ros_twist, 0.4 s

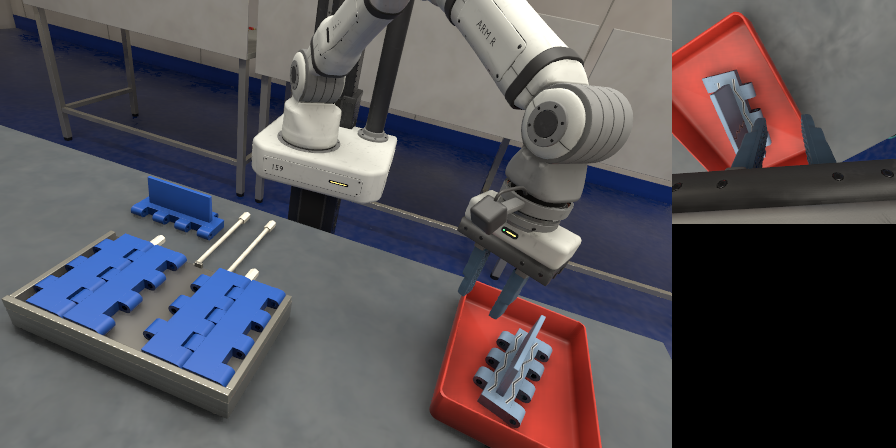R 604 382 102, 0 -1 -100, -57 -82 1, 35. Camera 1004 236 414, -83 -11 -55, -23 96 16

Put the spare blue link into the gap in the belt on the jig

twist: {linear: {x: -0.053, y: -0.229, z: -0.003}, angular: {x: 0.01, y: 0.01, z: -0.49}}
gripper: {position: 0.035}
